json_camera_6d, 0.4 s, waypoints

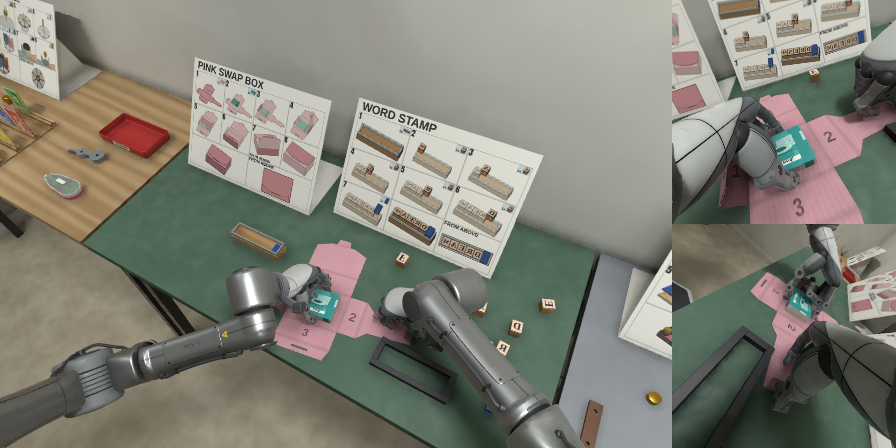R 139 228 964, 14 64 76, -87 -29 40, 15, tips 16 28 122, 18 72 124, 7 47 80, -11 43 71. L -35 177 1003, 33 67 66, -36 74 -57, 41, tips 12 -12 134, 17 -90 135, 7 -47 78, -11 -44 70. Base. Camera 918, -6 -61 -79
{"right": {"position": [0.139, 0.228, 0.964], "rotation": [-0.475, 0.716, -0.511, -0.868, -0.289, 0.403], "gripper": 0.015, "thumb": [0.016, 0.028, 0.122], "index": [0.018, 0.072, 0.124], "middle": [0.007, 0.047, 0.080], "ring": [-0.011, 0.043, 0.071]}, "left": {"position": [-0.035, 0.177, 1.003], "rotation": [0.872, 0.049, -0.487, -0.359, 0.740, -0.568], "gripper": 0.041, "thumb": [0.012, -0.012, 0.134], "index": [0.017, -0.090, 0.135], "middle": [0.007, -0.047, 0.078], "ring": [-0.011, -0.044, 0.070]}, "base": [0.000, 0.000, 0.000]}

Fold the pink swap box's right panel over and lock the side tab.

{"right": {"position": [0.135, 0.227, 0.967], "rotation": [-0.492, 0.710, -0.504, -0.871, -0.389, 0.301], "gripper": 0.013, "thumb": [0.016, 0.030, 0.122], "index": [0.018, 0.073, 0.124], "middle": [0.007, 0.047, 0.080], "ring": [-0.011, 0.043, 0.071]}, "left": {"position": [-0.035, 0.186, 1.012], "rotation": [0.873, 0.050, -0.485, -0.359, 0.737, -0.572], "gripper": 0.046, "thumb": [0.011, -0.008, 0.133], "index": [0.016, -0.094, 0.135], "middle": [0.007, -0.047, 0.078], "ring": [-0.011, -0.044, 0.070]}, "base": [0.000, 0.000, 0.000]}
